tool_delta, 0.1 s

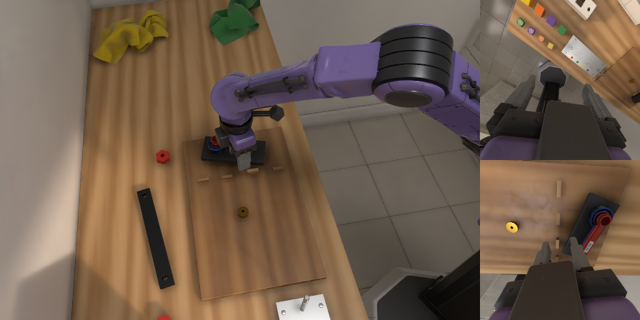R -18 762 536, 3 100 1, -39 0 92, 40. L 204 503 -16, 0 100 0, -59 0 81, 94. Base. Camera 848, -2 82 57, 100 2 0

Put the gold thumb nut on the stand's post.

R515458503499502454500 L500500500500500500500 B500500500
